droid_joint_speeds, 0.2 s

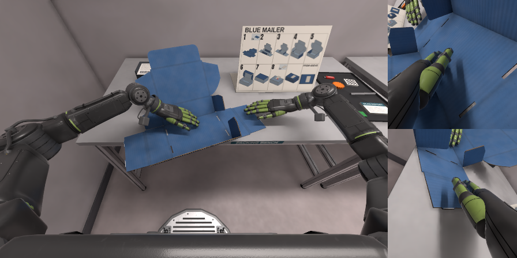R joints 52 52 -45 63 110 -78 -77, 529 -334 810, 4 18 -98, 27 94 18, 30, tips 55 104 74, 27 143 97, 5 154 102, -17 145 98, -40 122 85. L joints 67 39 -74 93 91 -60 -35, 482 82 814, 2 1 -100, -15 99 1, 29, tips 56 -104 74, 27 -144 97, 4 -152 104, -18 -145 98, -40 -123 85. Torso joints 348. Base. Head 0 52. Camera 97 -2 1310, 61 0 -79, 0 -100 0

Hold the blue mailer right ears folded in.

[0.26, -0.39, -0.05, -0.83, -0.13, -0.21, -0.41, 0.70, 0.000, 0.000, 0.000, 0.000, 0.000, 0.000, 0.000, 0.000, 0.000, 0.000, 0.000, 0.000, 0.000, 0.000, 0.000, 0.01, 0.01, 0.00, 0.02, 0.00, -0.01, 0.02, 0.73, 0.000, 0.000, 0.000, 0.000, 0.000, 0.000, 0.000, 0.000, 0.000, 0.000, 0.000, 0.000, 0.000, 0.000, 0.000, 0.000, 0.000, 0.000, 0.00, 0.00, 0.00]
